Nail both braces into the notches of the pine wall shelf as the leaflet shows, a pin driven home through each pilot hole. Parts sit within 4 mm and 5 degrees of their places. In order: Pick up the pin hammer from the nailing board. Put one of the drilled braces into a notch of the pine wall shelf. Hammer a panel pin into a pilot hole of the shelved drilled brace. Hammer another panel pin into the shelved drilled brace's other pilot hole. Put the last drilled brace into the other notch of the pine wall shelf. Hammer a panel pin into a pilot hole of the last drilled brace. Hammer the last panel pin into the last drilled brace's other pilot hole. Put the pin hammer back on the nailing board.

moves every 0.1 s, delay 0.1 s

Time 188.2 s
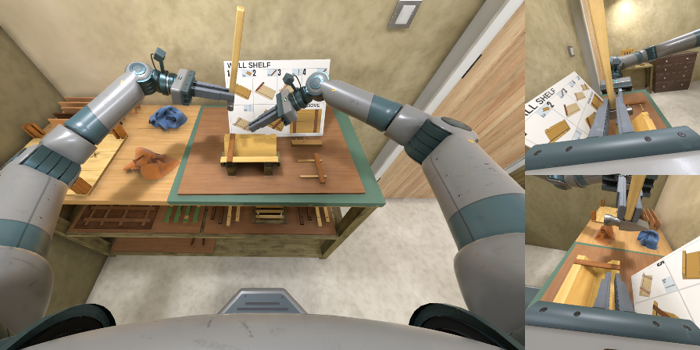C552 R490614393418558499499500600009e602575330 L479578396597523505505500400015e378580316 E500552

L483648502
L483656503
L493577500e517532494
L506474495e494488502
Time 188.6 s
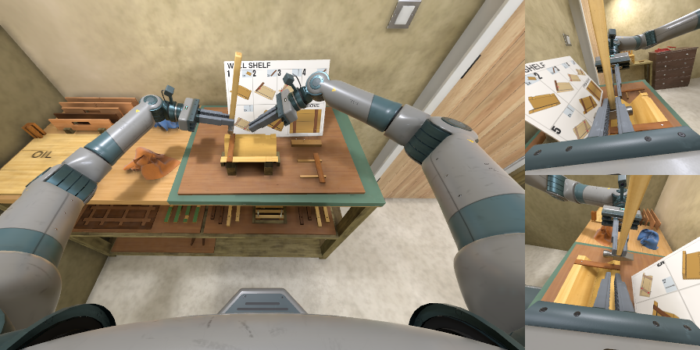C552 R490614394418558499499500600009e603575331 L475614396598521504504500400015e384598311 E500552

L513417492e474452509
L516359495e477430519
L512353495e486430521
L504444493e496476507
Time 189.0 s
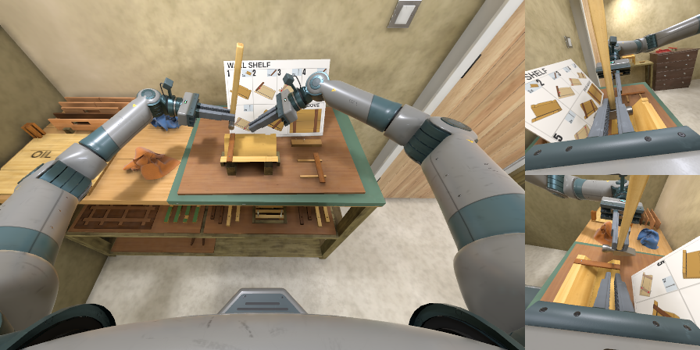C552 R490614394418558499499500600009e602575330 L477595395597522505505500400015e379589313 E500552

L495557494500500499500e506531490
L488648497e519574479
L487662499e529576481
L496565498e513530493
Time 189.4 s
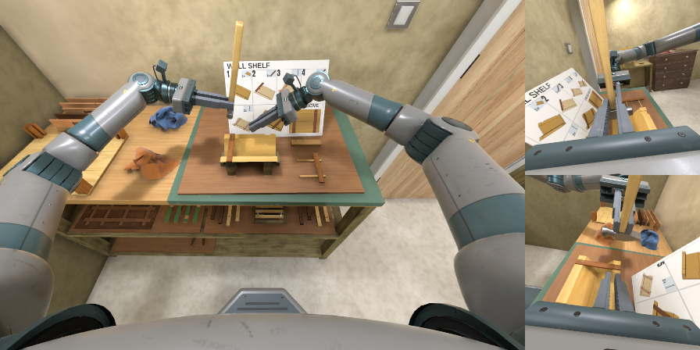C552 R490614394418558499499500600009e602575331 L476597395597522505505500400015e379590313 E500552

L506442498e492474509
L512371499e480434521
L515332502e488420529
L509412498e497459516
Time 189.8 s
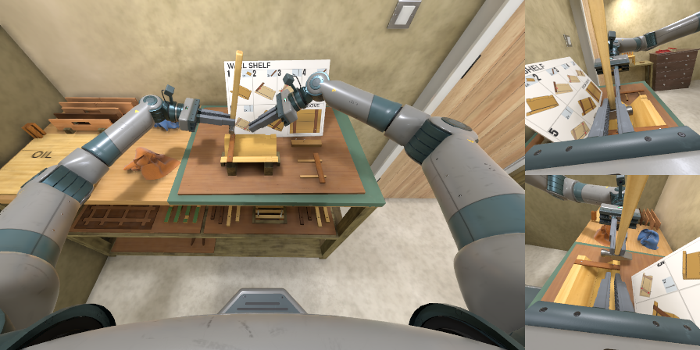C552 R490614393418558499499500600009e602575331 L477599395598521505506499400015e379591312 E500552

L500523496e505515497
L490626497e513564481
L484671499e527582478
L488617498e521553486
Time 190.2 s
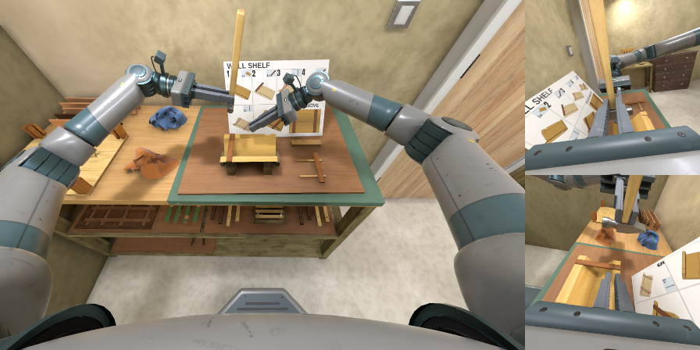C552 R490614394418557499499500600009e602575331 L477591395597522505505500400015e378587314 E500552

L499500497
L507402496
L513345498e480423524
L511354497e489429524
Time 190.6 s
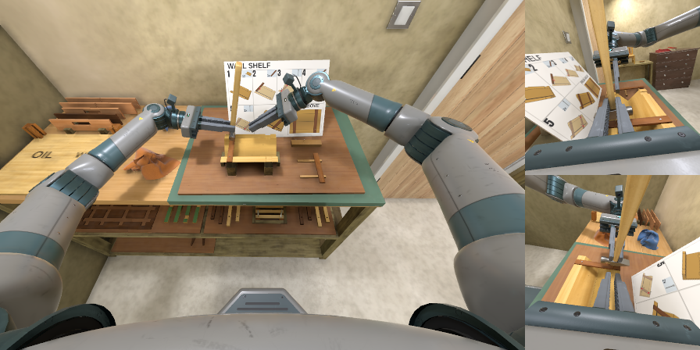C552 R490614394418558499499500600009e602575331 L476607395598521505505499400015e381595311 E500552

L504456495e498480507
L494567496e507536490
L487648499e519574480
L485664500e530577482
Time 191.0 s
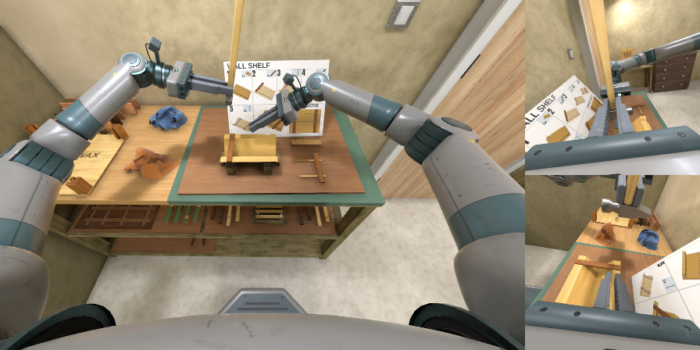C552 R489614394418557499499500600009e602575331 L477582395597523505505500400015e377583315 E500552

L494578497e515536491
L503462494e492484503
L510387492e476443513
L515335495e481422524
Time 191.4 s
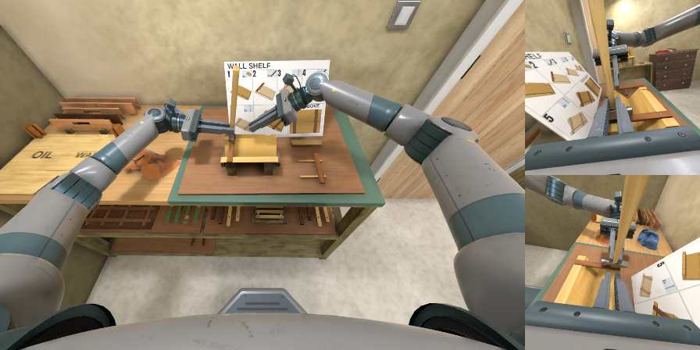C552 R490614394418558499499500600009e602575331 L475615394598520505505499400015e382599310 E500552

L513386494e493447519
L505494495e503501502
L495602498e512553486
L487662500e524580479
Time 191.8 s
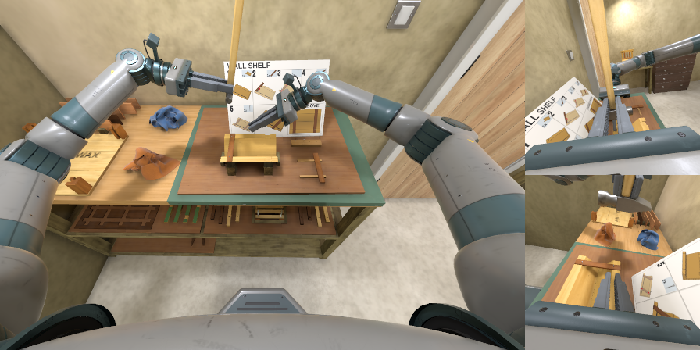C552 R489614394418557499499500600009e602575331 L478576393597523505505500400015e376580315 E500552

L487643500e527566484
L499530500e509513499
L508435501e493470512
L506454501e491472511
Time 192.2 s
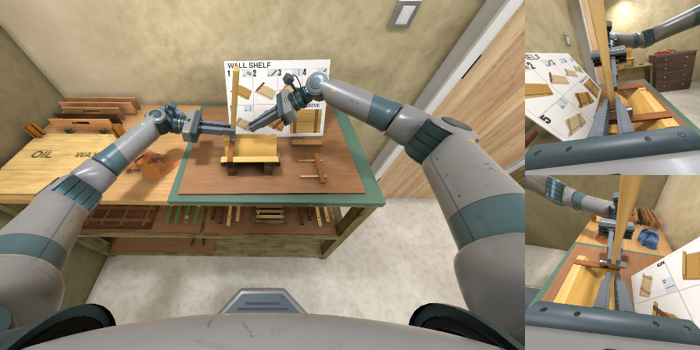C552 R490614394418558499499500600009e603575331 L476616394598517505505500400015e383601309 E500552

L500499501e504499504
L496542499e512521497
L495540500e512520497
L498523500
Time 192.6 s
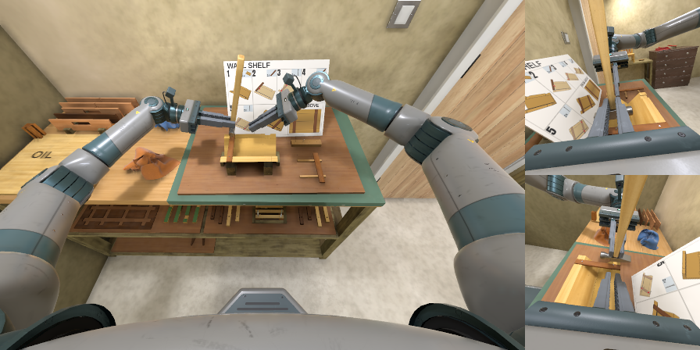C552 R490614394418558499499500600009e602575331 L476611394597522505505500400015e381597310 E500552

L500512499
L501505498
hold
hold
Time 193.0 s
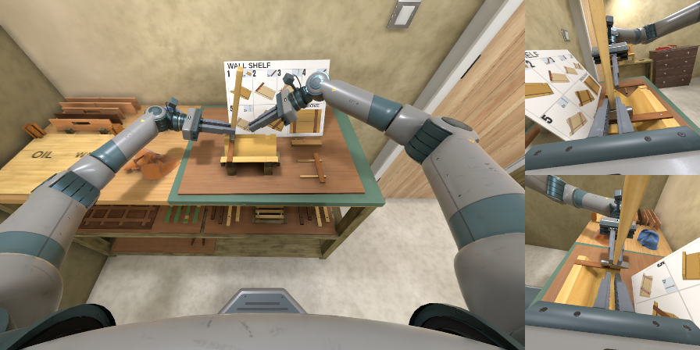C552 R490614394418558499499500600009e602575331 L475616395598521505505500400015e382599310 E500552

hold
hold
L504460498
L507414498
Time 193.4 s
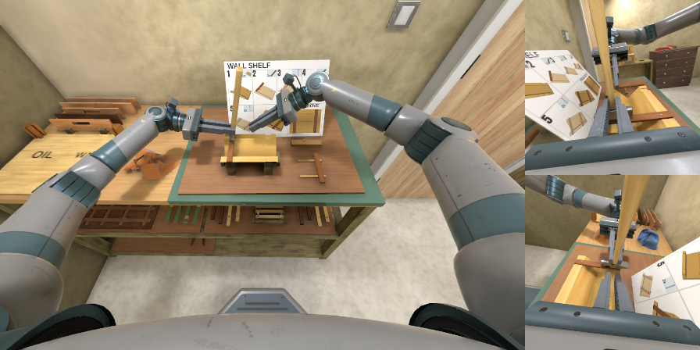C552 R490614394418558499499500600009e602575331 L475616395598520505505500400015e382599310 E500552

L508361499
L506359496e488432521
L499444494e495474508
L493551494e503527490
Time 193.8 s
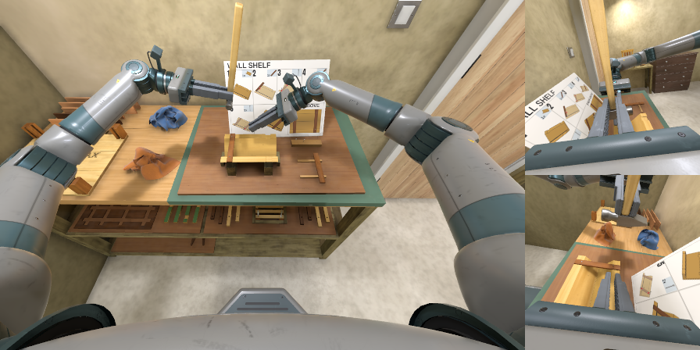C552 R490614393418558499499500600009e602575331 L478576394597522505505500400015e377583314 E500552

L490642497e516570480
L490673499e532581481
L498596499e522544492
L507474499e500489506
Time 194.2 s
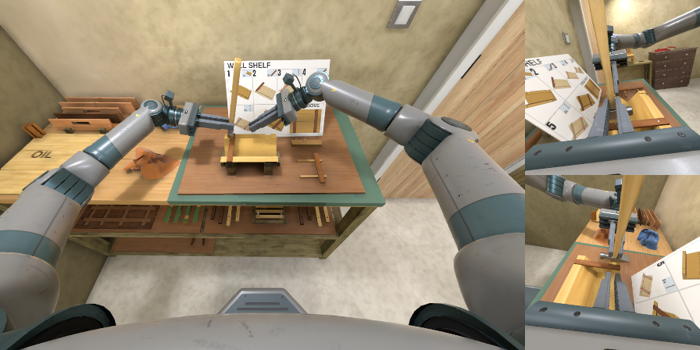C552 R490614394418558499499500600009e603575331 L475616394598519504505500400015e381596310 E500552

L513389498e480441518
L517332499e482419527
L511379496e491443519
L500489496e502499502
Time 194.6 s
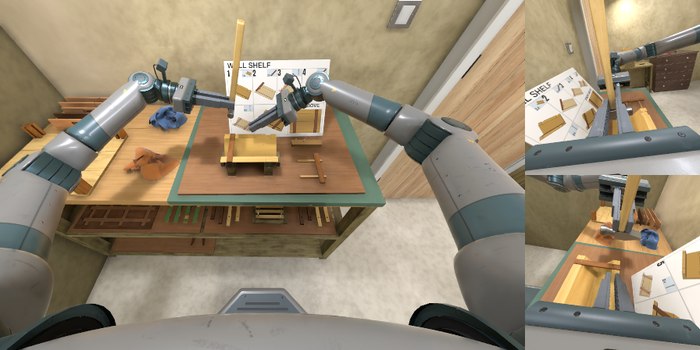C552 R490614393418558499499500600009e602575330 L478582394597522505505499400015e378586313 E500552

L490601499e512552486
L484666501e525580479
L488641499e526565484
L499528498e507513498
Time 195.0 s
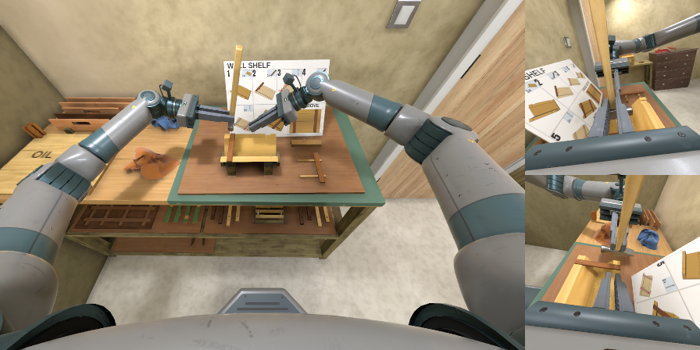C552 R490614394418558499499500600009e602575331 L475611394598521504505500400015e380593311 E500552

L508412499e487459513
L513354498e480428523
L513349498e488428524
L505446496e498476509
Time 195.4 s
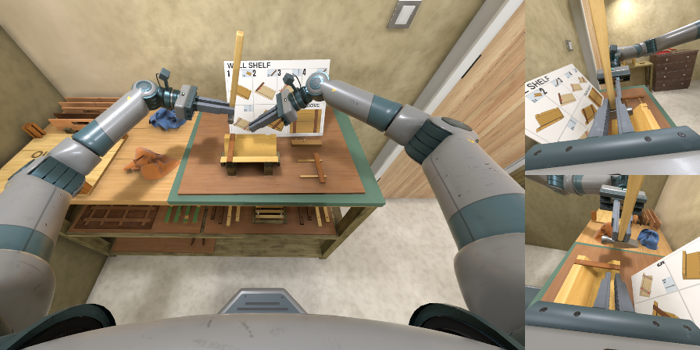C552 R490614393418558499499500600009e602575331 L478588394597522505505499400015e378589312 E500552

L495556498e508531492
L485642501e519571481
L481666501e530577482
L488584498e515537490
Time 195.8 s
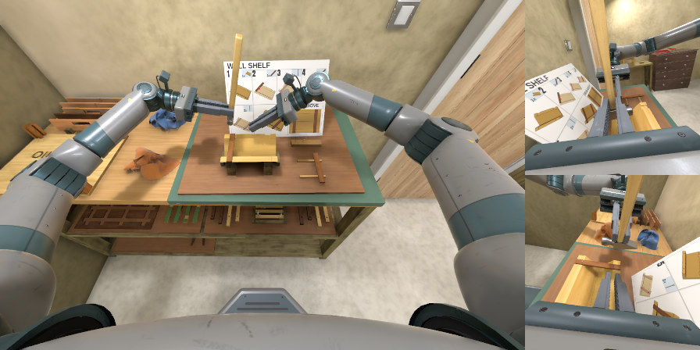C552 R490614394418558499499500600009e602575331 L476604395598521505505500400015e379590313 E500552

L498467495e492485502
L507387494e475441514
L513332497e479419524
L512382494
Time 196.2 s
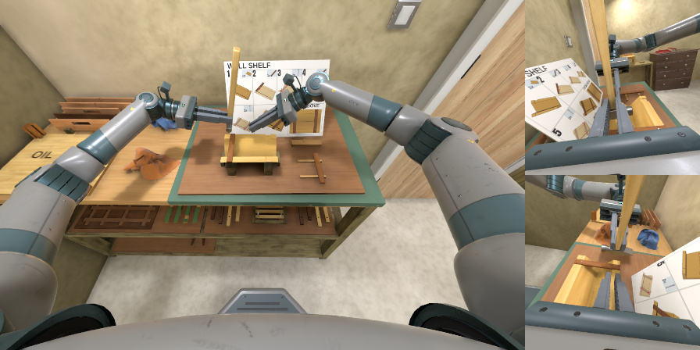C552 R490614394418558499499500600009e602575330 L475597394597522505506499400015e379593310 E500552

L506493494
L496602496
L488660500
L487648500
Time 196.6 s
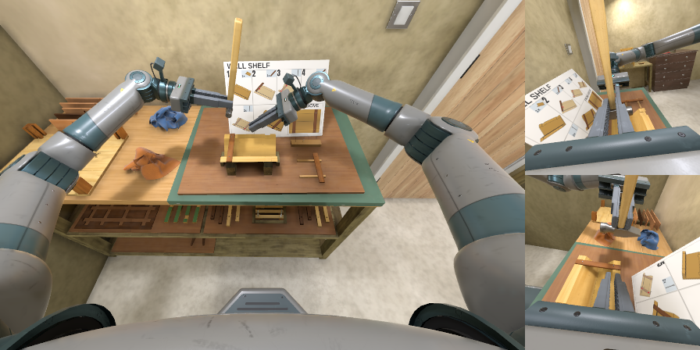C552 R490614394418558499499500600009e602575331 L476595394597522505505500400015e376586313 E500552

L497545498e510519496
L508430497e488468509
L514371497e477431521
L517334500e486420528
